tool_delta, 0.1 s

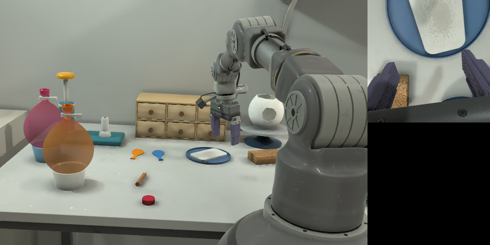R 158 401 1285, 9 99 8, -57 -1 82, 86. Camera 472, 1 27 96, 100 -5 0

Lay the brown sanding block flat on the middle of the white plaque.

R451453496502503512500
